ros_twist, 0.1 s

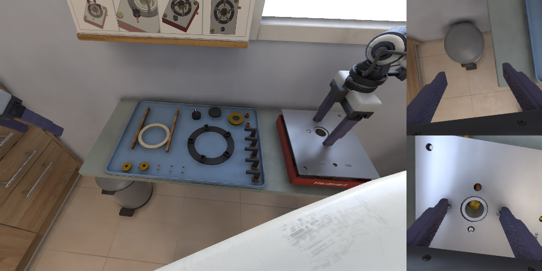R 352 -502 88, 0 -1 -100, -91 41 0, 87. L 591 285 144, 28 -13 -95, -44 -90 0, 93. Base. Head -20 52. Camera 141 -26 519, 58 -21 -79, -34 -94 0

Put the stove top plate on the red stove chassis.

right_twist: {linear: {x: -0.007, y: 0.003, z: -0.015}, angular: {x: 0.00, y: 0.00, z: 0.00}}
right_gripper: {position: 0.078}
left_twist: {linear: {x: 0.000, y: 0.000, z: 0.000}, angular: {x: 0.00, y: 0.00, z: 0.00}}
left_gripper: {position: 0.093}
cmd_vel: {linear: {x: 0.000, y: 0.000}, angular: {z: 0.00}}
head: {pan: 0.00, tilt: 0.00}
